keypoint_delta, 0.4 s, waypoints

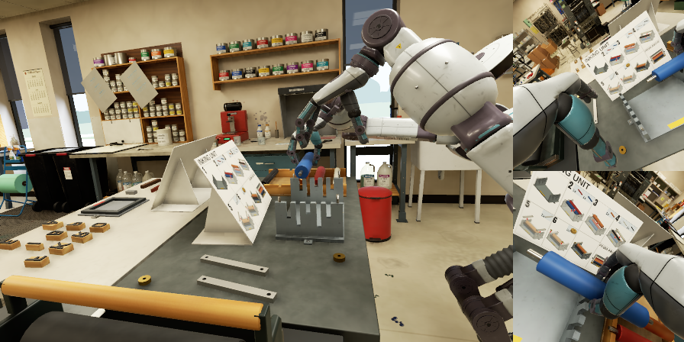R 169 229 1109, 2 100 -1, -96 3 27, 41, tips 21 28 153, 30 89 155, 6 90 155. L 184 103 752, 0 100 0, 96 0 -27, 119, tips 21 14 152, 30 -130 154, 6 -130 154. Base. Camera 401, -2 22 98, 100 8 0

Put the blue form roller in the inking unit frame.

R528527354480501505510498496t503529492i500481495m500490497 L501500500499500500499499500
